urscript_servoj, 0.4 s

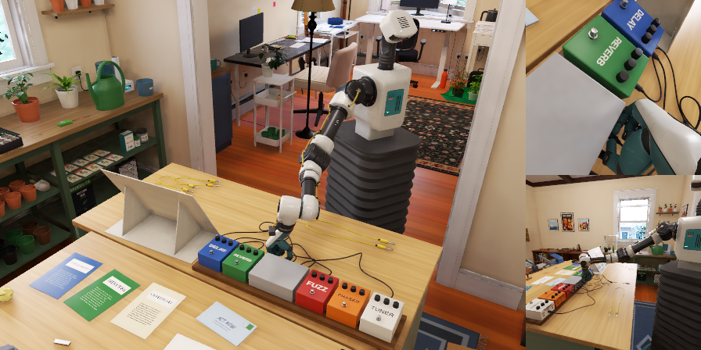R joints 31 47 45 30 -91 116, 372 -667 34, 38 25 -89, -75 -48 -45, 1, tips 19 34 107, 18 58 109, 6 44 69, -10 41 61, -22 40 56. Torso joints 430. Base. Camera 1450 -1257 1051, -79 37 -48, 43 90 0
servoj([0.5366, 0.8208, 0.7840, 0.5247, -1.5955, 2.0259])
rq_move(251)
set_thumb([0.019, 0.034, 0.107])
set_index([0.018, 0.058, 0.109])
set_middle([0.006, 0.044, 0.069])
set_ring([-0.010, 0.041, 0.061])
set_little([-0.022, 0.040, 0.056])
set_torso([0.430])
set_base([0.000, 0.000, 0.0000])

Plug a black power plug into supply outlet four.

rq_move(223)
set_thumb([0.018, 0.028, 0.106])
set_index([0.017, 0.066, 0.108])
set_middle([0.007, 0.044, 0.071])
set_ring([-0.010, 0.041, 0.064])
set_little([-0.022, 0.040, 0.058])
set_base([0.000, 0.000, -0.0001])
